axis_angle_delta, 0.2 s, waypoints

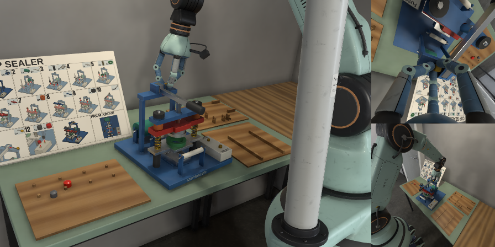R 499 72 225, -1 20 -98, -6 98 20, 9, tips 0 -5 145, 14 8 147, -13 8 147. Base. Camera -325 650 571, 71 -57 -43, -60 -80 7

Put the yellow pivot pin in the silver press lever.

position: -0.1 0.1 -0.1; gripper: 0.0; thumb: 0.0 -0.1 0.0; index: -0.5 -0.2 -0.2; middle: 0.5 -0.1 -0.2
base: 0.0 0.0 0.0
